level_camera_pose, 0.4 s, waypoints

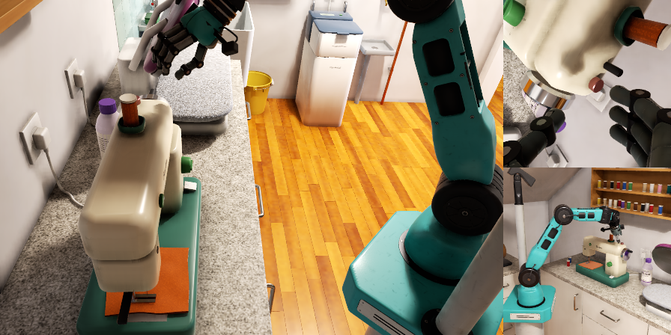R -129 312 705, -62 75 -24, -50 -61 -62, 37, tips 0 -27 122, 19 26 123, 0 25 123, -19 26 123. Camera 660, 4 61 79, 100 -7 0
R468578426438575476450439438037t500500500i500500500m500500500r500500500

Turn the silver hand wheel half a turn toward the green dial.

R468588443429557459445418481038
